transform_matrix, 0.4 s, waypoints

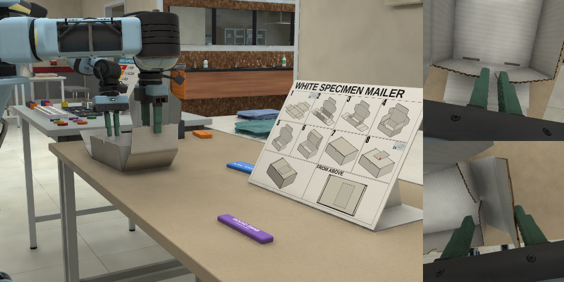R 473 -131 131, 0 0 -100, 2 -100 0, 58. L 473 152 78, -4 -24 -97, -100 9 2, 14. Base. Camera -138 -1355 331, 54 82 -17, 83 -55 0
right matrix: 1.000 0.015 -0.001 0.473 0.015 -1.000 0.000 -0.131 -0.001 -0.001 -1.000 0.131; gripper: 0.058
left matrix: -0.079 -0.996 -0.037 0.473 -0.967 0.086 -0.239 0.152 0.242 0.017 -0.970 0.078; gripper: 0.014
base: 0.000 0.000 0.000

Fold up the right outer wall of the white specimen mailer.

right matrix: 1.000 -0.004 -0.002 0.469 -0.004 -0.993 0.114 -0.149 -0.003 -0.114 -0.993 0.150; gripper: 0.060
left matrix: -0.078 -0.996 -0.039 0.473 -0.967 0.085 -0.238 0.152 0.241 0.019 -0.970 0.074; gripper: 0.015
